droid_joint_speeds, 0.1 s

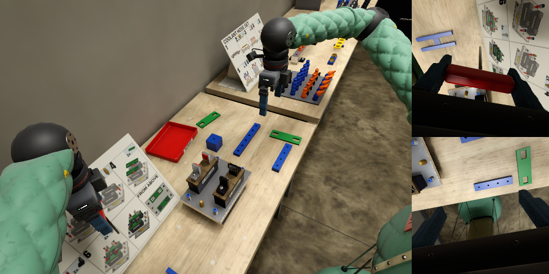R joints 113 54 -86 123 -64 99 -107, 579 -198 270, -2 5 -100, -1 -100 -5, 110. L joints 135 51 -123 99 -63 90 105, 755 348 280, 0 0 -100, 91 -42 0, 83. Torso joints 480. Base. Camera 376 408 738, 45 -56 -70, -83 -54 -11

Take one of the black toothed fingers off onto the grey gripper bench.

[0.08, -0.07, -0.11, 0.05, -0.05, -0.01, 0.07, 0.00, 0.00, 0.00, 0.00, 0.00, 0.00, 0.00, 0.00, 0.45, 0.002, 0.000, 0.000, 0.00]
